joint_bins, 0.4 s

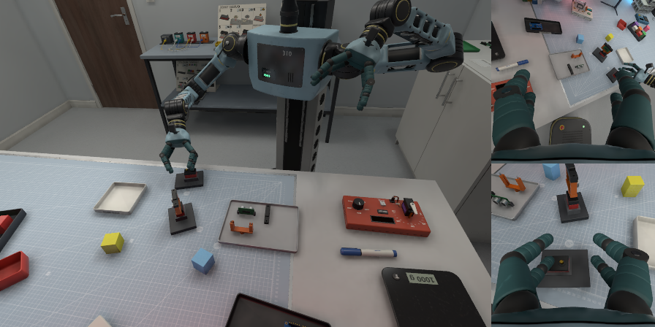R joints 30 41 -35 106 -125 51 -95, 580 -120 78, 60 53 -60, 67 -75 0, 52, tips 19 -34 131, 19 35 131, -19 35 132, -19 -37 131. L joints 87 117 -42 144 -67 68 -45, 357 302 347, 72 -21 -66, 2 -95 32, 112, tips 19 66 131, 19 -66 131, -19 -66 131, -19 66 131. Torso joints 589. Base. Camera 978 471 616, -62 -48 -63, -57 82 -6

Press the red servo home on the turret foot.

128 127 127 125 129 126 126 118 128 128 128 128 128 128 128 128 128 128 134 128 127 126 129 127 127 128 129 255 128 128 128 128 128 128 128 128 128 128 128 128 128 128 128 128
